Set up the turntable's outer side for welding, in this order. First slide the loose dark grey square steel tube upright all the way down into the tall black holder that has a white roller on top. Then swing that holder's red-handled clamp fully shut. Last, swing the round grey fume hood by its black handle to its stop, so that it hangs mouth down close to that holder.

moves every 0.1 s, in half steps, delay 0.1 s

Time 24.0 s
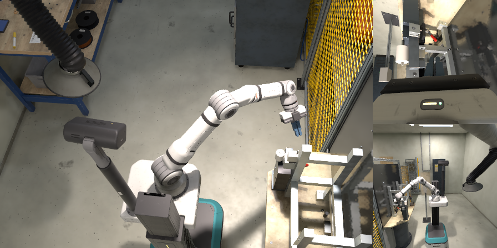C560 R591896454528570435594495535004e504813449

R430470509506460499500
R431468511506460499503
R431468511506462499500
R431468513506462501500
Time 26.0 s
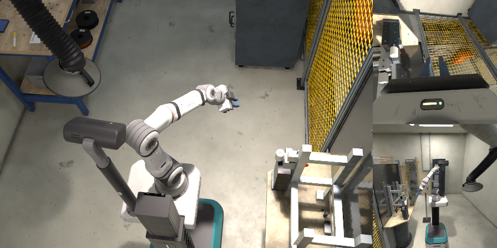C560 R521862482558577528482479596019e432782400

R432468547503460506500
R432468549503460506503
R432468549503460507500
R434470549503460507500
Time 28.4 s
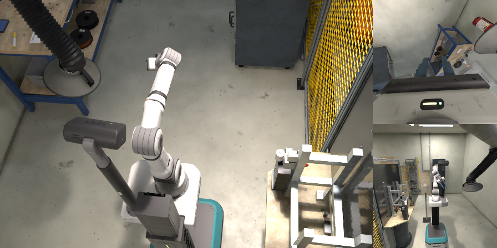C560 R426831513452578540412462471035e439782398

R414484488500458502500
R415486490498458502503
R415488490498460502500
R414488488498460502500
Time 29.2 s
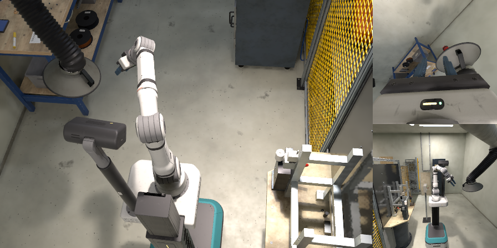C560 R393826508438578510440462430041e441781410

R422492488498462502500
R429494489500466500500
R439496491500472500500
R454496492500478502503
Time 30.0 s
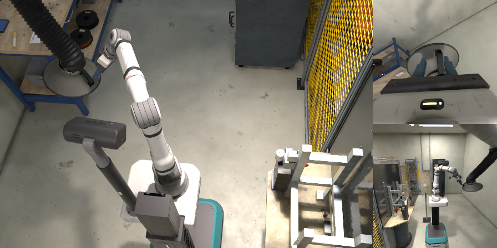C560 R370824504439578485471461412044e436782425

hold
hold
hold
hold
hold
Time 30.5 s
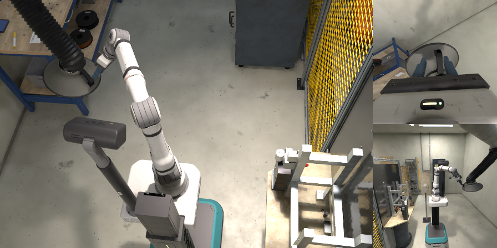C560 R370824504439578485472461412044e436782425

hold
R502500500
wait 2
R500500500
hold
R498502498500498500495
R482508491
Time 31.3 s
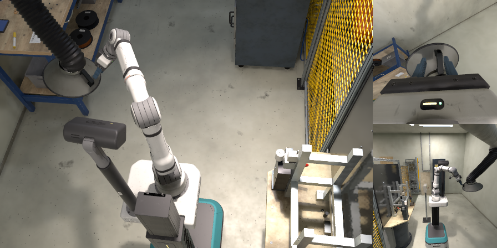C560 R370824504439578485472461412044e436782425

R466516484500498500494
R456524484
R459528487
R464526493
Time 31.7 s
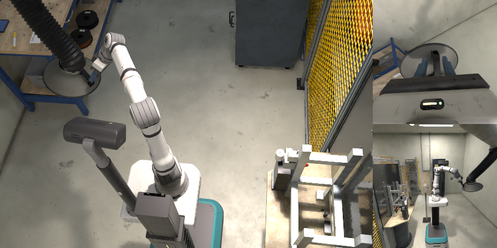C560 R363827501439578485473461412038e435782425

R473522497
R484512499
hold
hold
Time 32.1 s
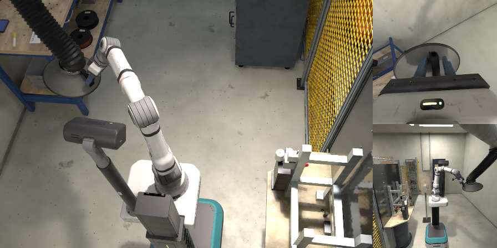C560 R358831501439578484473461412038e434783426

R502500500500500500462
hold
hold
hold
hold
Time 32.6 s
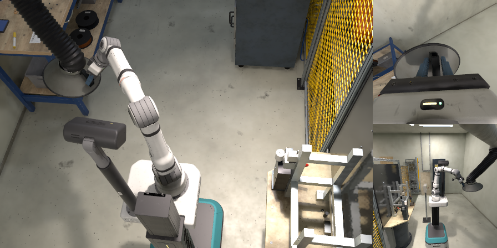C560 R359831501439578484473461412026e434783426

hold
R502498498
R511498492498496502500
R524498485498494502500
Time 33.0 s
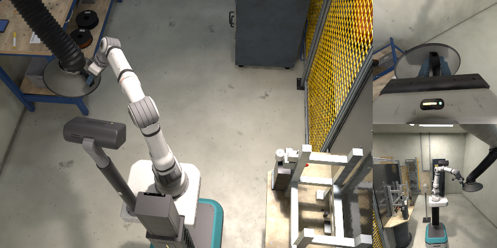C560 R359831501439578485472461412024e434783426

R540498476498490502500
R553498470498488502500
R571498464498484502500
R584498460498482500500
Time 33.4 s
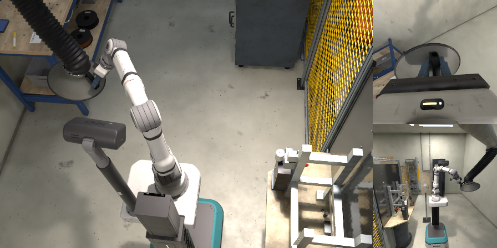C560 R367831496440578482476461411025e437782421

R594498458500482500500
R599498461500482500500
R603498462500480500500
R606498466498480500500
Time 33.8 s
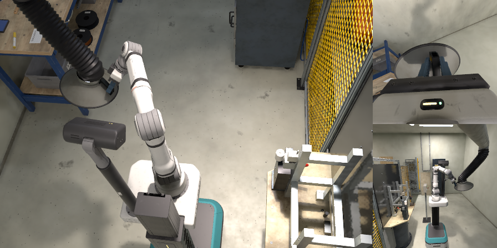C560 R385832487441578476486461409025e441781412

R607498472498480500500
R605498476500482498500
R608498480503484495500
R609498484505486495500
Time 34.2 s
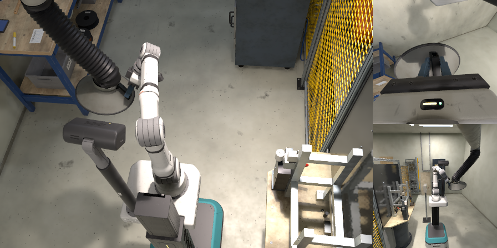C560 R405832479444577470496461408025e441781406

R612498487509490492500
R610500491511494492500
R611500495513496492500
R609502498513496492500
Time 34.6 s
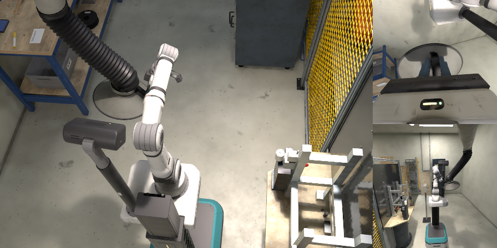C560 R427832475449582472499467406023e440782402

R610502502513494492500
R611504504515496491500
R611504508515496491500
R612504509515496491500
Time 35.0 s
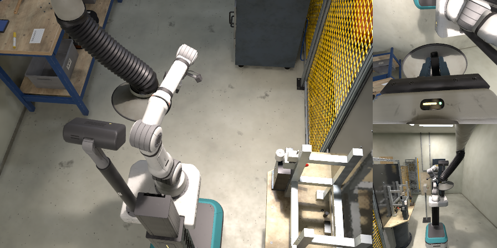C560 R448832473454586479499476403020e437782402

R610504512515496493500
R611504516515498493500
R612504520519500492500
R612504524521502492500
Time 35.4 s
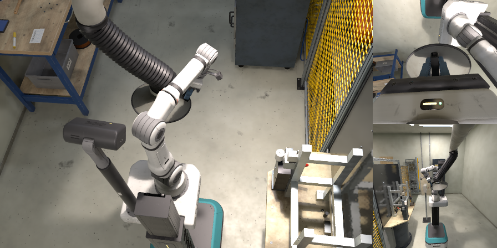C560 R470831474458589482503482402020e440781409

R611504528521504492500
R611506530519504492500
R610506532519502494500
R610506534521502494500
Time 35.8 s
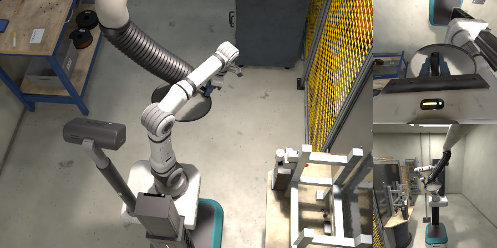C560 R492831477461592490504491400022e448782417

R609506537521504494500
R607506539521504494500
R606508543520504496500
R604508545520502496500
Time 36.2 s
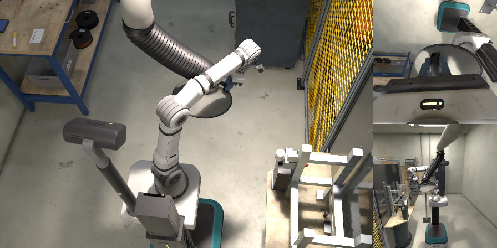C560 R513831483463593499505501400024e460784426

R598508547520502496500
R590508546520504496500
R575510543518504497500
R560510538516504497500
